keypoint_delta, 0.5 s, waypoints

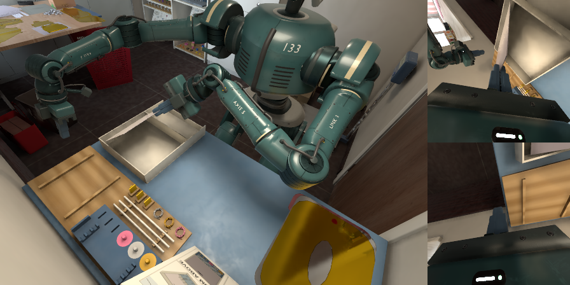R -435 506 463, -12 98 -16, 80 0 -61, 0. L -134 410 488, -80 61 2, 55 73 -40, 1. Base. Camera 1371, 6 74 67, 100 -8 0

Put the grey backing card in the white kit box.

R500500500496500503504500497 L498535503506510497495495504 B499500500
